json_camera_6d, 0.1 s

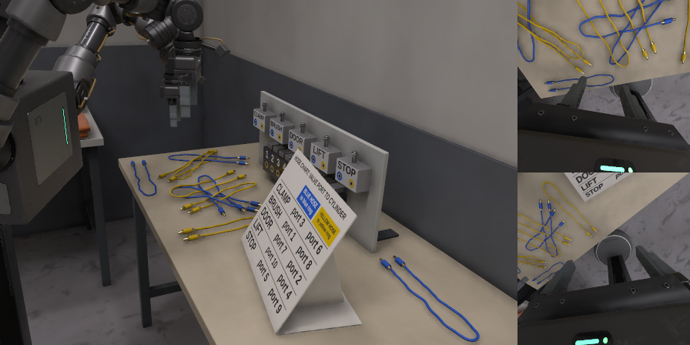R -165 -159 1162, -3 93 37, -1 37 -93, 110. L -271 -170 1596, -3 93 37, -1 37 -93, 60. Base. Camera 687, 3 -93 -37
{"right": {"position": [-0.165, -0.159, 1.162], "rotation": [1.000, 0.030, 0.003, -0.009, 0.371, -0.928], "gripper": 0.110}, "left": {"position": [-0.271, -0.170, 1.596], "rotation": [0.999, 0.034, 0.005, -0.008, 0.372, -0.928], "gripper": 0.060}, "base": [0.000, 0.000, 0.000]}

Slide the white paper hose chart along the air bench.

{"right": {"position": [-0.165, -0.159, 1.162], "rotation": [1.000, 0.030, 0.003, -0.009, 0.371, -0.928], "gripper": 0.110}, "left": {"position": [-0.271, -0.165, 1.598], "rotation": [1.000, 0.030, 0.003, -0.009, 0.371, -0.929], "gripper": 0.060}, "base": [0.000, 0.000, 0.000]}
